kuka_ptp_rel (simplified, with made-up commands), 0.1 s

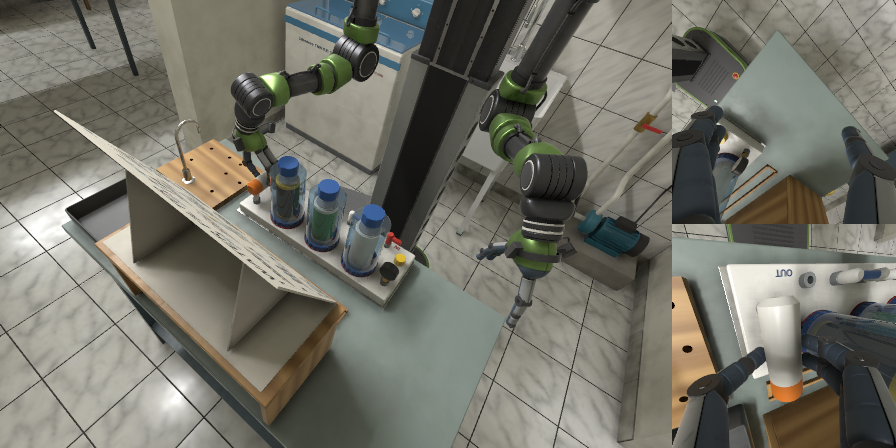R joints 8 -5 100 -16 -92 -101, 425 -244 108, -2 40 -92, -4 92 40, 34, tips 0 -26 145, 12 25 146, -12 25 147. L joints 24 -13 122 -10 -71 -164, 400 382 208, 0 0 -100, 77 64 0, 126, tips 0 75 145, 12 -73 147, -12 -73 147. Torso joints 786. Base. Camera 907 275 750, -57 -32 -76, -60 79 12

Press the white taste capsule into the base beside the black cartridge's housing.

R: PTP_REL {A1 -0.09, A2 0.05, A3 -0.20, A4 0.00, A5 0.11, A6 0.12}
R: GRIP(19.1)
